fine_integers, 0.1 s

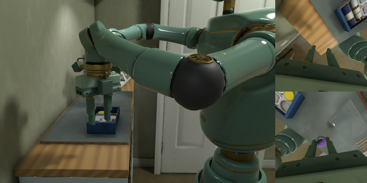R 522 -171 104, 0 -1 -100, 83 -56 0, 32. L 520 249 117, 0 0 -100, -79 -62 0, 37. Base. Camera 424 818 349, -1 -96 -26, -100 1 1
52206,-17088,10398,27728,14659,-24,3174,52000,24930,11702,-28250,13699,19,3693,0,0,0

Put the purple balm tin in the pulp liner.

52133,-13835,10216,28035,14194,-36,2908,51999,24916,11708,-28250,13702,18,3693,-5,-10,-6
